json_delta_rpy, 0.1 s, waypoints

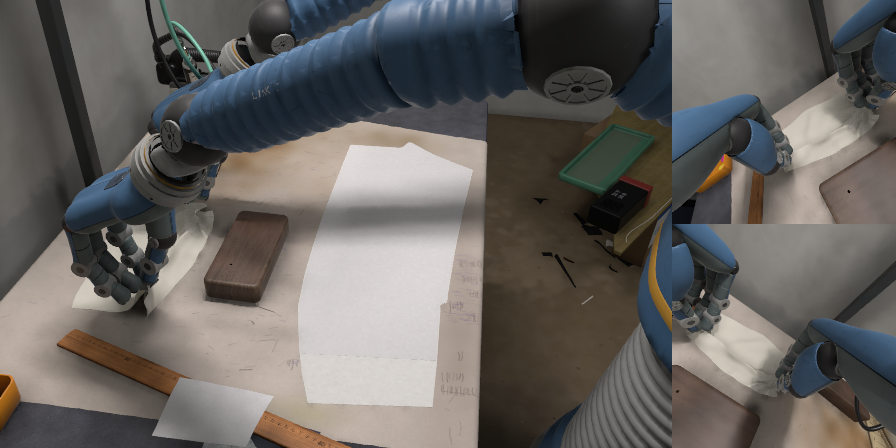R 953 8 866, 2 2 -100, 100 9 2, 0, tips 25 67 197, 37 85 200, 7 83 199, -22 85 194. L 952 228 866, 1 -6 -100, -100 9 -1, 0, tips 26 -66 197, 37 -84 200, 7 -82 198, -22 -81 193. Camera 532 898 1497, 16 -79 -60, -98 -19 0

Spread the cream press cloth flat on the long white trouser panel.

{"right": {"position": {"x": 0.7, "y": 0.1, "z": -0.6}, "thumb": {"thumb_x": 2.2, "thumb_y": 6.8, "thumb_z": -2.0}, "index": {"index_x": 0.0, "index_y": -5.5, "index_z": -1.9}, "middle": {"middle_x": 0.8, "middle_y": -0.3, "middle_z": -0.2}, "ring": {"ring_x": 0.0, "ring_y": 0.1, "ring_z": 0.0}}, "left": {"position": {"x": 0.2, "y": 0.4, "z": 0.3}, "rotation": {"roll": -0.2, "pitch": -0.5, "yaw": 0.0}, "thumb": {"thumb_x": 2.0, "thumb_y": -8.0, "thumb_z": -2.0}, "index": {"index_x": 0.0, "index_y": 6.0, "index_z": -2.0}, "middle": {"middle_x": 0.0, "middle_y": 0.5, "middle_z": -0.2}, "ring": {"ring_x": 0.0, "ring_y": 0.3, "ring_z": 0.0}}}
